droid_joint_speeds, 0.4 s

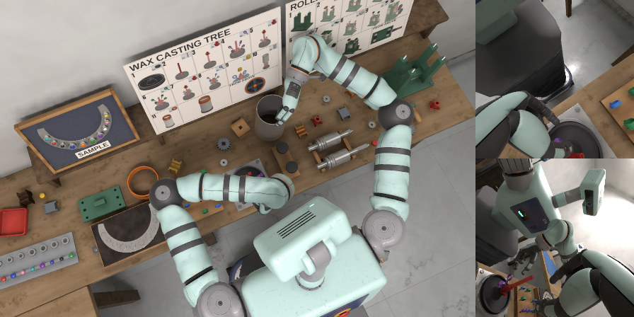R joints 102 60 -70 73 -59 118 38, 501 -125 235, -14 48 -87, -74 52 41, 17, tips 13 19 105, 13 60 105, 6 37 62. L joints 102 29 -68 125 139 -129 -4, 349 22 92, 66 23 -71, 72 7 69, 17, tips 12 -19 104, 13 -60 105, 5 -37 62. Torso joints 156. Base. Camera 139 158 1337, 26 -11 -96, -40 -92 0

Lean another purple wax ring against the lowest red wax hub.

[-0.01, 0.01, 0.00, 0.01, 0.00, -0.01, 0.00, 0.79, 0.000, 0.000, 0.000, 0.000, 0.000, 0.000, 0.000, 0.000, 0.000, -0.37, 0.66, 0.39, -0.33, 0.25, 0.26, -0.07, 0.80, 0.000, 0.000, 0.000, 0.000, 0.000, 0.000, 0.000, 0.000, 0.000, 0.002, 0.000, 0.000, 0.000]
